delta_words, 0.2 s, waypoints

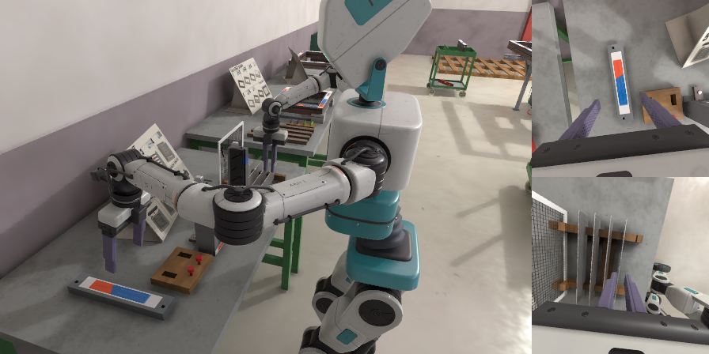R 28 671 1332, -1 100 -1, 95 1 -31, 19. L -337 598 701, -19 98 6, 30 0 95, 95. Base. Camera 772, 1 47 88, 100 -2 0

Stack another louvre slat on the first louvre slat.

R left 1 down 22 away 12 tipaway 1 L right 0 tipaway 0 B500500500
